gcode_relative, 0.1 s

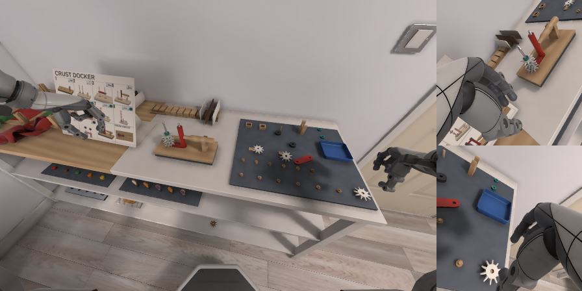R 397 -485 122, 0 1 -100, 91 -41 -1, 29, tips 15 19 122, 16 82 124, 7 47 80, -11 44 71. L 510 405 205, 0 0 -100, -78 62 0, 30, tips 15 -28 135, 26 -74 136, 7 -74 135, -11 -44 71. Base. Head 0 46. Camera 132 0 529, 70 0 -72, 0 -100 0

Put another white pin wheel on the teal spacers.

T1 G91 G1 X-1.1 Y-2.3 Z-16.8 A0.0 B0.0 C0.0 S29.1
T2 G91 G1 X0.0 Y0.0 Z0.0 A0.0 B0.0 C0.0 S29.8
